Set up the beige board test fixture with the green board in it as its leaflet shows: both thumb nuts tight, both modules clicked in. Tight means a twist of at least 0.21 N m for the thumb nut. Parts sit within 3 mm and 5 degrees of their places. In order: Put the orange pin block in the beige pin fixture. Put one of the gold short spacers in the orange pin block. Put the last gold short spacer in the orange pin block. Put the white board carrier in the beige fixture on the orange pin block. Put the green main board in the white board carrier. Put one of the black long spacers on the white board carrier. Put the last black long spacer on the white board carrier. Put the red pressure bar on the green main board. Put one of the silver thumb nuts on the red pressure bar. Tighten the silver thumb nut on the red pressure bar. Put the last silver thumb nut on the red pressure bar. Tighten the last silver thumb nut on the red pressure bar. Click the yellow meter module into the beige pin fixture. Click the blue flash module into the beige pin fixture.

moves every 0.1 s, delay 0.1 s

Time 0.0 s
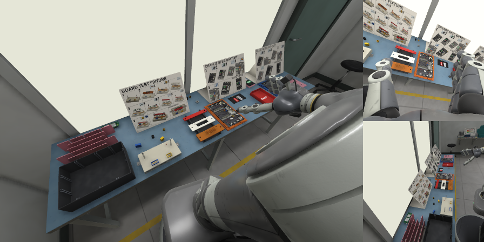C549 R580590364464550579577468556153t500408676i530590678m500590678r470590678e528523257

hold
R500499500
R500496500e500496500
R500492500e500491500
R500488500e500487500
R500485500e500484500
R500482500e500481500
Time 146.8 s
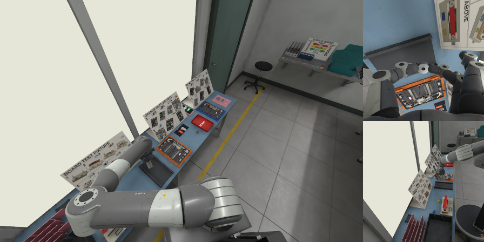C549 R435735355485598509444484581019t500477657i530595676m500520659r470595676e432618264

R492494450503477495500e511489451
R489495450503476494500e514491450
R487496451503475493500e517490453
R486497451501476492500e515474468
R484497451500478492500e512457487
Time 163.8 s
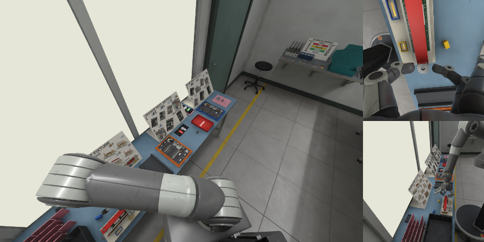C549 R417742290500600500428500569039t500468658i530625657m500530660r470625657e441577276

R500500500500473500500
hold
hold
Rt500504500m500496500
Rt500512500m500488500
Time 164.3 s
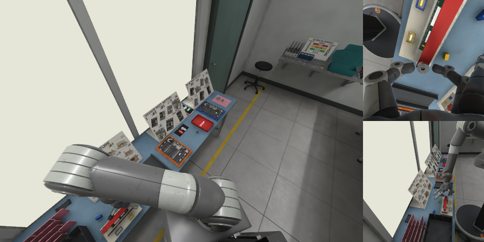C549 R416742290500600500405500532039t500468658i530625657m500530660r470625657e441577280

Rt500512500m500488500
R501500500500500500500t500510500m500494500
Rt500496499m500499499
Rt500502496i500496503m500488493r500496503
Rt500509492i500493506m500477486r500493506
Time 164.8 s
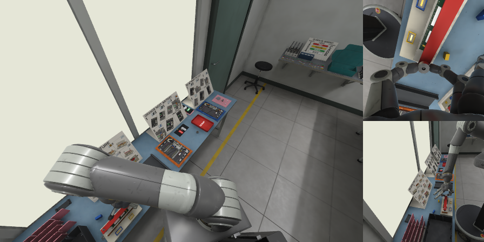C549 R417742290500600500405500533023t500476659i530625657m500522661r470625657e441577281

Rt500516490i500493506m500471482r500493506
Rt500515492i500492506m500474484r500492506
R501498500t500517492i500492506m500472484r500492506
R501498500500504500500i500492506r500492506
R501498500500521500500i500492505r500492505
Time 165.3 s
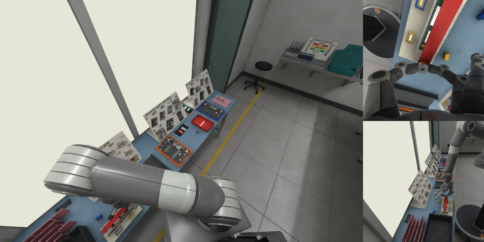C549 R416742290500600500405500533019t500476656i530614665m500519659r470614665e441577280

R501499500500540500500t500517491i500492505m500472483r500492505
R501499500500549500500i500492505r500492505e498502481
R501499499500549500500i500492504r500492505
R500499499500549500500
R500499500500549500500
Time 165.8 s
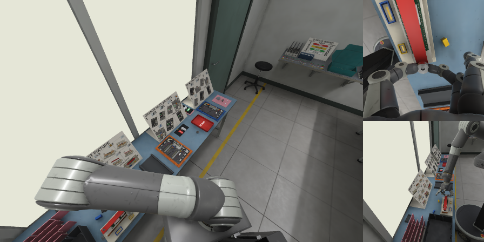C549 R417742290500600500450500587019t500476657i530602673m500519659r470602673e441578273

R500499500500549500500i500495502
R500499500500549500500
R499499500500549500500
R499499500500548500500
R499499500500548500500
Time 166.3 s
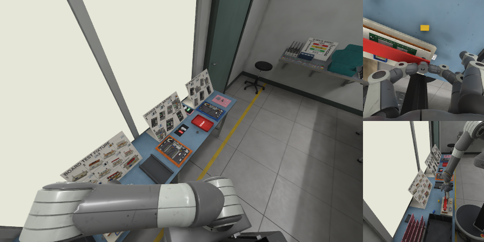C549 R417742290500600500544500590019t500476657i530595676m500519659r470599675e440581260

R499499500500549500500
R499499501500549500500e502512473
R499499501500549500500
R499498501501549500500
R499499501500549500500
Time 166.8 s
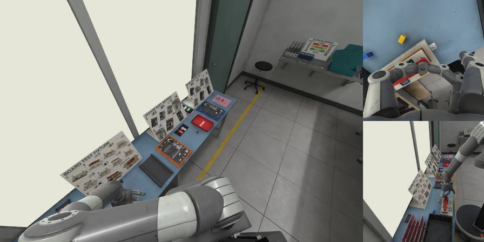C549 R417742290500600499599500515019t500477657i530595676m500519659r470599675e441587246

R499499502500548500500
R499499502500548499500t500516492m500473484
R500499502500549500500e503512483
R500499502501546500500
R500499502501527499500
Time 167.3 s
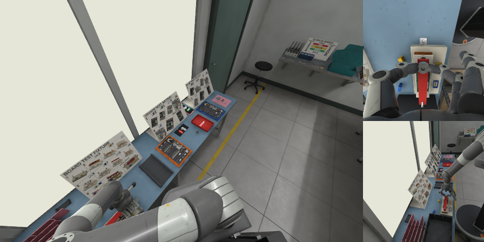C549 R417742290500600499569500428019t500477657i530595676m500519660r470599675e442593237

R500499502500508500500
Rt500515492
Rm500473484
R500500500500500500500
hold
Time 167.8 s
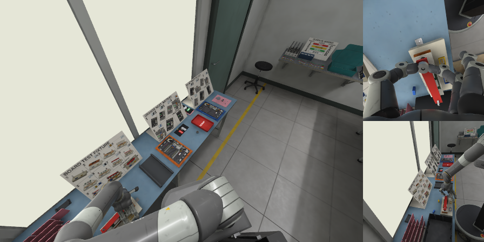C549 R416742290500600500549500413019t500477657i530595676m500519660r470599675e442595234

hold
hold
R500500500500500500500
hold
hold
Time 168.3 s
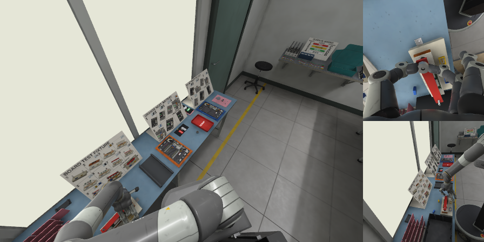C549 R416742290499600499547500412019t500477657i530595676m500519660r470599675e442595234

hold
Rt500514493m500475485
R500499501501500499500t500507497m500487494
R501499502t500499500m500499500
R501500502500494499500t500498500m500501500
R501501502500486500500t500497500m500502500
R501501502500471500500t500497499m500502499
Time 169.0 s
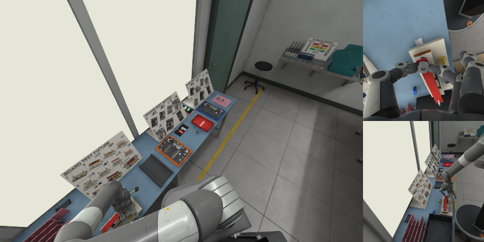C549 R416741290500600499549500413023t500475658i530595676m500521661r470599675e442595235

R501500501501457500500t500492500i500510495m500508499r500508495
R500500500500452500500t500494500i500519489m500509499r500515491e498491512
R501500500500452500500i500520488r500516490
R501500500500452500500i500518488m500502500r500514490
R500499500500452500500i500512491r500508493
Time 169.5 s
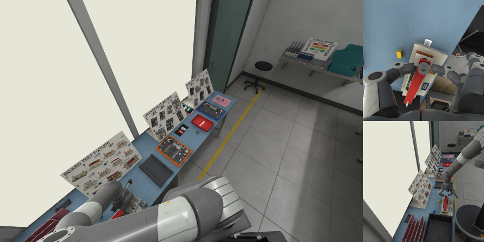C549 R417742290500600500596500472039t500468657i530611667m500531660r470612667e441590241

R500499500500452500500t500500501i500508494r500505496
R500499500500452500500r500505496
R501500501500452500500i500502498e498492521
R500500501499452500500r500505496
R500500500500452500500i500501499r500504497
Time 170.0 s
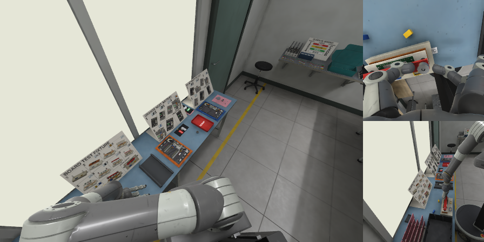C549 R417742290500600500578500562040t500468658i530624657m500530660r470621660e440584252

R500499500500452500500
R501499500500452500500i500505496
R501500500499452500500i500503497
R500500500499452500500i500501499
R500500500500453500500
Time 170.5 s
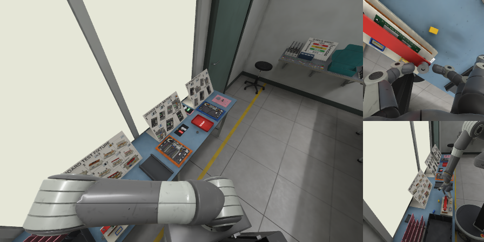C549 R417742290500600500495500600039t500468658i530624657m500530660r470624658e440579267

R500500500500453500500
R501499500500452500500
R500499501500452500500
R500500500500456500500
R500500500500474500500
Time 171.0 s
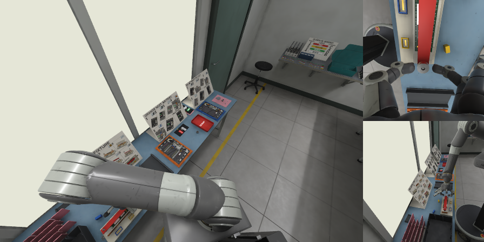C549 R416742290500600500416500554039t500468658i530625657m500530660r470624658e441577277

hold
R501500500500500500500
Rt500504500m500496501
Rt500512500m500489501
Rm500488500
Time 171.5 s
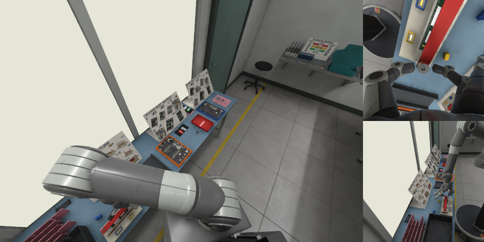C549 R417742290500600500405500532038t500469658i530625657m500530660r470624658e441577280

Rt500510500m500493500
Rt500501498i500498502m500493496r500499500
Rt500507494i500495504m500482489r500497503
Rt500514489i500493506m500472481r500494505
Ri500492506r500493506
